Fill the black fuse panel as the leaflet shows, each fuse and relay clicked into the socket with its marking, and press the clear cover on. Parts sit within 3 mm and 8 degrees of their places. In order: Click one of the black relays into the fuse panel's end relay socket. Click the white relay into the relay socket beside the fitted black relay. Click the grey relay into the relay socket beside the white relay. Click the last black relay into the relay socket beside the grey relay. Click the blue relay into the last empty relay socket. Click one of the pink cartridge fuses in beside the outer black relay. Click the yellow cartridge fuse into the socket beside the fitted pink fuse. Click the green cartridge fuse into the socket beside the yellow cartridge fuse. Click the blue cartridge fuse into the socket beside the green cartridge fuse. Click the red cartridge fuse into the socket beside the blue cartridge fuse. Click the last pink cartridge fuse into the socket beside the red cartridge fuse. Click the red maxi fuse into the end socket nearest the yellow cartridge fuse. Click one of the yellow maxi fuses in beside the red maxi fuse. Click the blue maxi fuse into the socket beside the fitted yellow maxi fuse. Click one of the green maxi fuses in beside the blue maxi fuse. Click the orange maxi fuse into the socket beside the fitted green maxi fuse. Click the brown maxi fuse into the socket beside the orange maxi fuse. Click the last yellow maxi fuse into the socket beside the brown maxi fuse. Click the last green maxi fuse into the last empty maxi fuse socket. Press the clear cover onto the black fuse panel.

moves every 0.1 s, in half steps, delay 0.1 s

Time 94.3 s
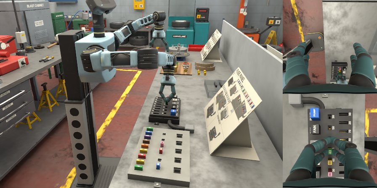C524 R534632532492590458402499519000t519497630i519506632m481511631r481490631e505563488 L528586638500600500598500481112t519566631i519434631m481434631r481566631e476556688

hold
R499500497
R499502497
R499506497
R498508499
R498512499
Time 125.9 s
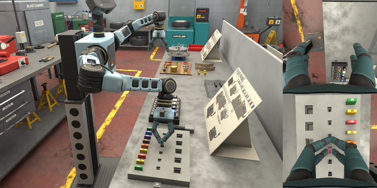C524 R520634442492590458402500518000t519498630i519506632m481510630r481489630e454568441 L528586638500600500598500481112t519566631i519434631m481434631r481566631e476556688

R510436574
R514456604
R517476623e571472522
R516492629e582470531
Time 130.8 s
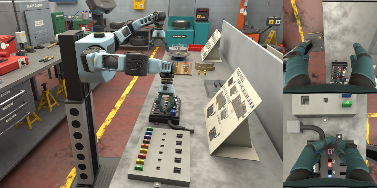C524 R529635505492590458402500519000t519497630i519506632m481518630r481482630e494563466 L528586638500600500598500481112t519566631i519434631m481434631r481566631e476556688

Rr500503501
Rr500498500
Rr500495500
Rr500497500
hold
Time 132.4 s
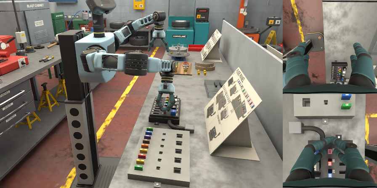C524 R529632505492590458402500519000t519497630i519506632m481517631r481483631e494562466 L528586638500600500598500481112t519566631i519434631m481434631r481566631e476556688

R498474499
R498484499
hold
R498496499
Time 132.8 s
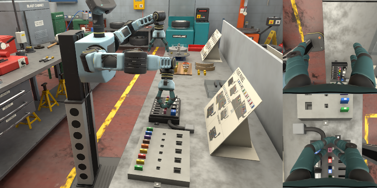C524 R529629505492590458402500519000t519497630i519506632m481517631r481483631e493560465 L528586638500600500598500481112t519566631i519434631m481434631r481566631e476556688

hold
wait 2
R493494486t500496499i500490492m500504500r500495500
R487490470t500479501i500519499m500508500r500492500
R477490447t500479501i500519500
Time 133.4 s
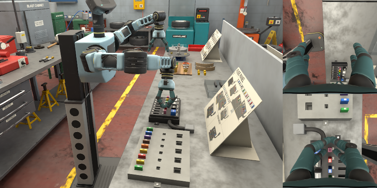C524 R529628505492590458402499519000t519496630i519506631m481518631r481482631e493560465 L528586638500600500598500481112t519566631i519434631m481434631r481566631e476556688

R471494426
R461500403
R455502387
R451504376e398510432
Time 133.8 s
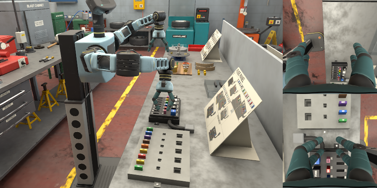C524 R525627493492591458402500518032t519475631i519523631m481525631r481476631e484560456 L528586638500600500598500481112t519566631i519434631m481434631r481566631e476556688

R450506374
R450506374
R450506374
R449506371
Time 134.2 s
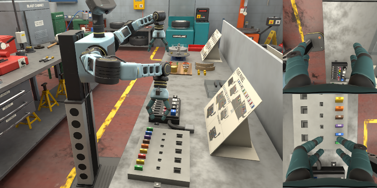C524 R517628472492591459402500518033t519475631i519525631m481525631r481475631e465563445 L528586638500600500598500481112t519566631i519434631m481434631r481566631e476556688

R449504371
R449504371
R449506371
R449510371
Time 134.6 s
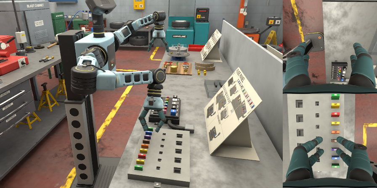C524 R509629450492591459402499519033t519475631i519525631m481525631r481475631e445570440 L528586638500600500598500481112t519566631i519434631m481434631r481566631e476556688

R451516376
R457526392
R467534416
R479538447e476510505
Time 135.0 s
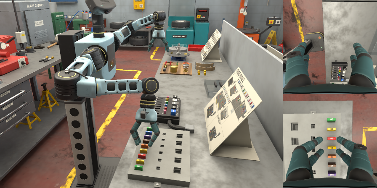C524 R501632429492591459402499519033t519475631i519525631m481525631r481475631e431574440 L528586638500600500598500481112t519566631i519434631m481434631r481566631e477556688

R489538476e490510502
R495530491
R498522499
R499512502
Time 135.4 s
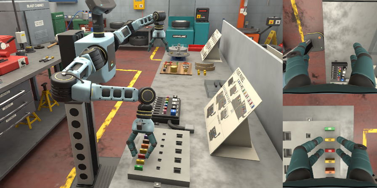C524 R499638423491591459402499519033t519475631i519525631m481525631r481475631e428576441 L528586638500600500598500481112t519566631i519434631m481434631r481566631e477556688

R499506502
R497504501
hold
hold
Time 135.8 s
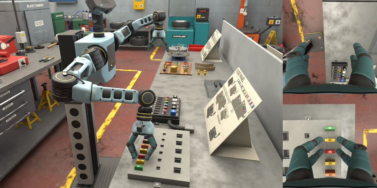C524 R499640423492590458402499519033t519475631i519525631m481525631r481475631e428576441 L528586638500600500598500481112t519566631i519434631m481434631r481566631e477556688

hold
hold
hold
R499498502
R498498504
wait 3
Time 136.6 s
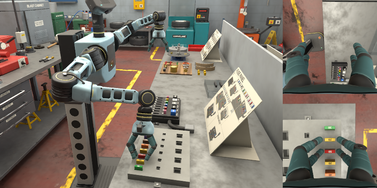C524 R499640423492590458402499519033t519475631i519525631m481525631r481475631e428576441 L528586638500600500598500481112t519566631i519434631m481434631r481566631e477556688

Rt500508500i500492500
Rt500516500i500491501
Rt500516499i500491500
Rt500511499i500490499
Ri500489498
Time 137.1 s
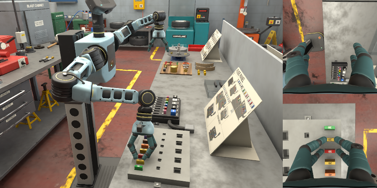C524 R499640423492590458402499519010t519490631i519516631m481525631r481475631e428576441 L528586638500600500598500481112t519566631i519434631m481434631r481566631e477556688

Rt500502500
hold
Ri500498500
hold
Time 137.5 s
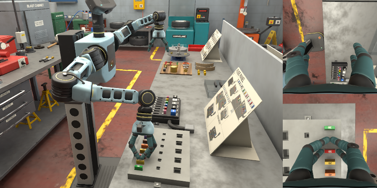C524 R499640423492590458402499519000t519493631i519508630m481525631r481475631e428576441 L528586638500600500598500481112t519566631i519434631m481434631r481566631e477556688

hold
Rt500503500i500497500m500496500r500504500
hold
Ri500497500m500496500r500504500
Rt500502500i500497500m500496500r500504500
Rt500501500i500498499m500499500r500501500
Rt500508496i500487494m500488496r500512496
Rt500518489i500474483m500473488r500527488
Rt500526482i500463470m500461477r500539477
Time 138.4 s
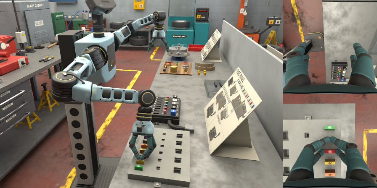C524 R499640423492590458402499519000t519496630i519505631m481520630r481481630e428576441 L528586638500600500598500481112t519566631i519434631m481434631r481566631e477556688

Rt500526481i500462467m500459474r500540474
Ri500462468
Rr500540475
Rt500525483
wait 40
R497478501
R499456502
R501432509
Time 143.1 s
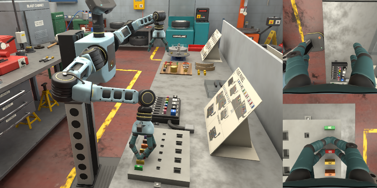C524 R499640423492590458402499519000t519496629i519506631m481520630r481481630e428576441 L528586638500600500598500481112t519566631i519434631m481434631r481566631e477556688

R503420523
R510426557
R519442589
R525466615
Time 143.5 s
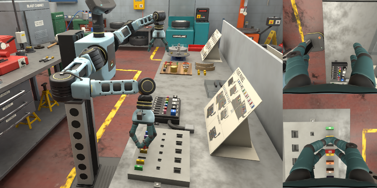C524 R500628427492591458402500518000t519496629i519506631m481519630r481481630e428575441 L528586638500600500598500481112t519566631i519434631m481434631r481566631e477556688

R527482625
R524494630
R526498631
R526500633e601460509
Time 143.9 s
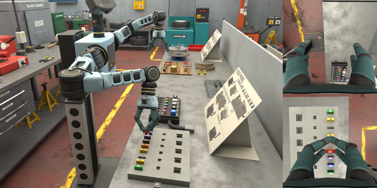C524 R504623447492590458402500518000t519496629i519506631m481519630r481481630e438571440 L528586638500600500598501481112t519566631i519434631m481434631r481566631e477556688

R526500633
R526500631
R526500631
R526502633
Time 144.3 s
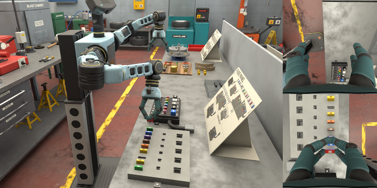C524 R509623469492590457402500518000t519496629i519506631m481519630r481481630e457564442 L528586638500600500598500481112t519566631i519434631m481434631r481566631e477556688

R526500633
R526502633
R526500633e612480583
R526500633e605484591
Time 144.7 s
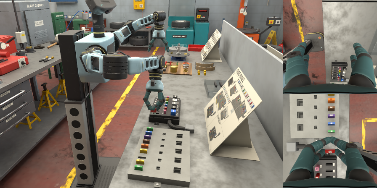C524 R513623491492590457402500518000t519496629i519506631m481519630r481481630e477559451 L528586638500600500598500481112t519566631i519434631m481434631r481566631e476556688

R526500633e596488600
R526502633e586494604
R526502633e575486613
R524502632e565482622
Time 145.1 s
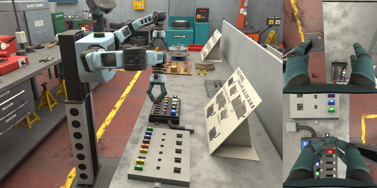C524 R518623513491590457402499519000t519496629i519506631m481519630r481481630e494557468 L528586638500600500598500481112t519566631i519434631m481434631r481566631e476556688

R524500632e554488621
R524504632e545498624
R525508628e537512622
R522518612
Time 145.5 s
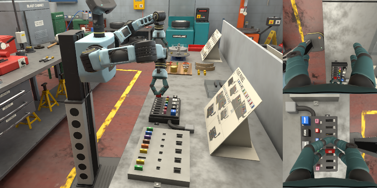C524 R523623536491590457402499519000t519496629i519506631m481519630r481481630e504555489 L528586638500600500598500481112t519566631i519434631m481434631r481566631e476556688

R517528588
R509536554
R503536528
R499530508
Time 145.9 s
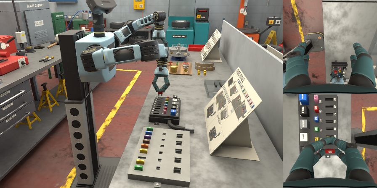C524 R526627552491590457402499519000t519496629i519506631m481519630r481481630e508559505 L528586638500600500598500481112t519566631i519434631m481434631r481566631e476556688

R497522501
R498514499
R498508499
R498504499
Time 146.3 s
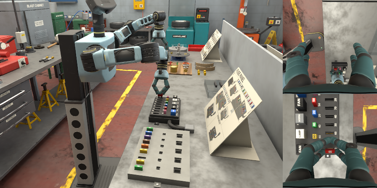C524 R526631554491590458402499519000t519496629i519506631m481519630r481481630e508561506 L528586638500600500598500481112t519566631i519434631m481434631r481566631e476556688

hold
hold
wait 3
R497500497
R498500495
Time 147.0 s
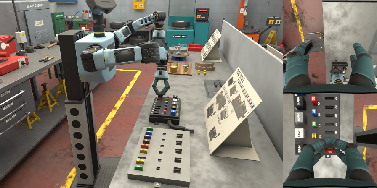C524 R526632554492590458402499519000t519496629i519506631m481519630r481481630e508561506 L528586638500600500598500481112t519566631i519434631m481434631r481566631e476556688

hold
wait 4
R496500498
R498502499
R498504499
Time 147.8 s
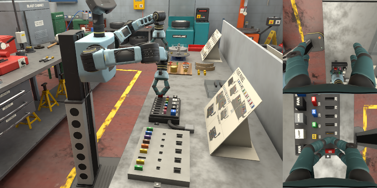C524 R526632553492590458402500519000t519496629i519506631m481519630r481481630e508561506 L528586638500600500598500481112t519566631i519434631m481434631r481566631e476556688

R498506499
R498508499
R496508498
hold
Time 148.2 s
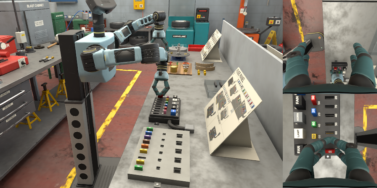C524 R526633553492590458402499519000t519496629i519506631m481519630r481481630e508562506 L528586638500600500598500481112t519566631i519434631m481434631r481566631e476556688

hold
hold
R499502497
R499508497
R499514497
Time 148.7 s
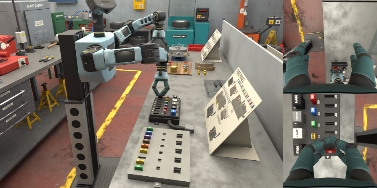C524 R526634553492590458402500519000t519496629i519506631m481519630r481481630e508562506 L528586638500600500598500481112t519566631i519434631m481434631r481566631e476556688

R498520499m500460475
R497520497
R497518497
R497514497
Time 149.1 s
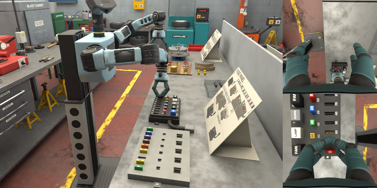C524 R526636554492591458402500519000t519496629i519506631m481519630r481481630e508563507 L528586638500600500598500481112t519566631i519434631m481434631r481566631e476556688

R497504497
R497498497
hold
R499498497
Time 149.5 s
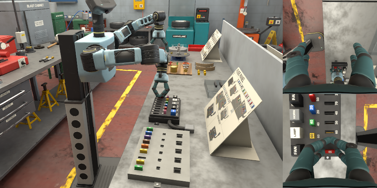C524 R526636554492591459402500519000t519496629i519506631m481519630r481481630e508563507 L528586638500600500598500481112t519566631i519434631m481434631r481566631e476556688

hold
hold
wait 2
Rt500524485m500473487r500526487
Rm500511500r500489500
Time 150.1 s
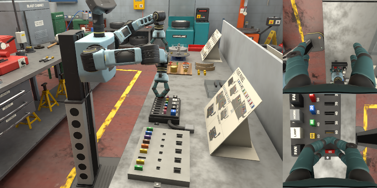C524 R526636553492590458402499519000t519496629i519505631m481519630r481481630e508563507 L528586638500600500598500481112t519566631i519434631m481434631r481566631e476556688

Rm500510499r500490499
Rm500510499r500490499
Rm500506500r500494500
Rm500499501r500500501
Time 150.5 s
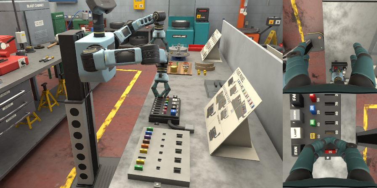C524 R527636553492590458402499519000t519496630i519505630m481529629r481472629e508563507 L528586638500600500598500481112t519566631i519434631m481434631r481566631e476556688

Rm500497501r500503501
Rm500496501
Rr500502501
Rr500501501
hold
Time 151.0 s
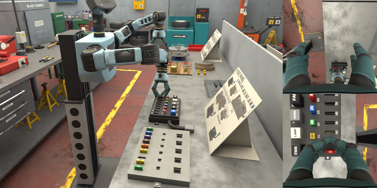C524 R526636553492590458402499519000t519496630i519505630m481526631r481474631e508563507 L528586638500600500598500481112t519566631i519434631m481434631r481566631e476556688

hold
R496484498
R495468496
R493454480
R490450458
